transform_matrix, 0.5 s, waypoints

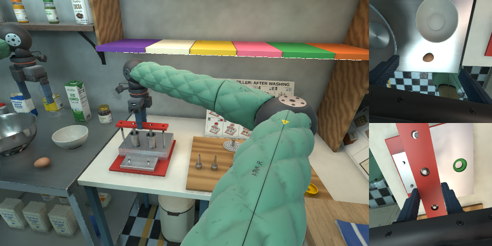R 790 89 168, 0 0 -100, 98 19 0, 40. L 674 458 270, 0 0 -100, 0 -100 0, 110. Base. Camera 202 -290 551, 83 28 -49, 32 -95 1
right matrix: -0.185 0.983 -0.002 0.790 0.983 0.185 -0.002 0.089 -0.002 -0.002 -1.000 0.168; gripper: 0.040
left matrix: 1.000 0.001 -0.002 0.674 0.001 -1.000 0.000 0.458 -0.002 0.000 -1.000 0.270; gripper: 0.110
base: 0.000 0.000 0.000

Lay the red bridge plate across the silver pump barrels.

right matrix: -0.185 0.983 -0.002 0.790 0.983 0.185 -0.002 0.091 -0.002 -0.002 -1.000 0.163; gripper: 0.030
left matrix: 1.000 0.001 -0.002 0.674 0.001 -1.000 0.001 0.459 -0.002 -0.001 -1.000 0.270
